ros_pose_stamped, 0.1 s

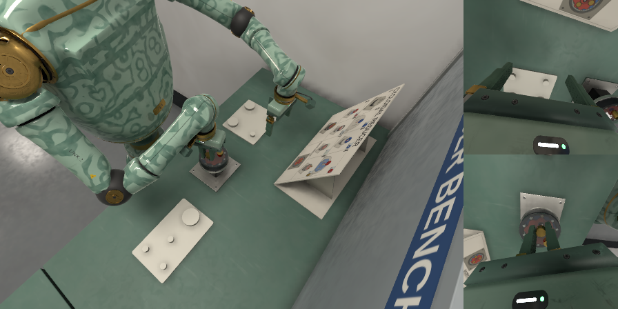R 333 -46 125, 0 0 -100, -99 -11 0, 19. L 494 186 111, 0 0 -100, -27 -96 0, 108. Base. Camera 582 -405 806, -22 49 -84, 91 41 -1
right_pose: {position: {x: 0.3326, y: -0.0461, z: 0.1248}, orientation: {x: -0.744, y: 0.668, z: -0.002, w: 0.000}}
right_gripper: {position: 0.0186}
left_pose: {position: {x: 0.4936, y: 0.1863, z: 0.1115}, orientation: {x: 0.991, y: -0.135, z: 0.001, w: 0.000}}
left_gripper: {position: 0.1076}
base: {forward: 0.0000, left: 0.0000, turn_left: 0.000}

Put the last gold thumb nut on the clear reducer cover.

right_pose: {position: {x: 0.3321, y: -0.0465, z: 0.1224}, orientation: {x: -0.744, y: 0.668, z: -0.002, w: 0.000}}
right_gripper: {position: 0.0095}
left_pose: {position: {x: 0.4935, y: 0.1862, z: 0.1116}, orientation: {x: 0.991, y: -0.134, z: 0.000, w: 0.001}}
